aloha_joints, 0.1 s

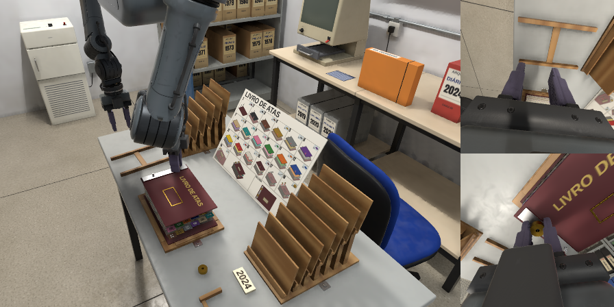R joints -21 -2 -72 81 57 -65 52, 49 77 108, 0 0 -100, -58 -82 0, 23. L joints -49 73 -54 116 14 -28 -19, -60 333 163, 0 -15 -99, 100 0 0, 41. Torso joints 720. Base. Camera -231 -797 773, 40 72 -57, 88 -48 0
[-0.856, 1.280, -0.940, 2.030, 0.242, -0.495, -0.327, 0.44, -0.369, -0.029, -1.261, 1.411, 0.989, -1.136, 0.912, 0.25, 0.720, 0.000, 0.000, 0.000]

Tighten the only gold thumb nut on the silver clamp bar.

[-0.858, 1.283, -0.940, 2.034, 0.245, -0.496, -0.327, 0.44, -0.476, -0.114, -1.116, 1.394, 1.047, -1.016, 1.172, 0.39, 0.718, 0.000, 0.000, 0.000]
